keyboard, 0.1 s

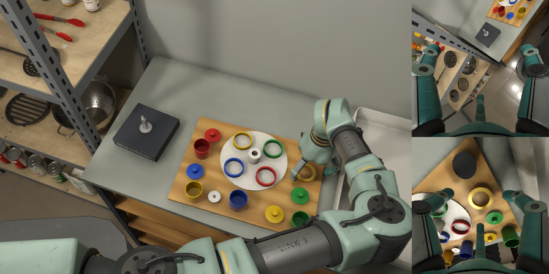R 258 885 437, 0 100 0, 15 0 -99, 94, tips 0 -60 147, 45 26 147, -45 26 147. L -461 521 381, 48 73 48, 64 8 -76, 142, tips 0 82 147, 71 -41 147, -71 -41 147. Base. Camera 1784, -2 86 52, 100 3 0

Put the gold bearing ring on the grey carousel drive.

R> f7 x18 thumb 0 3 0 index -2 -1 0 middle 2 -1 0
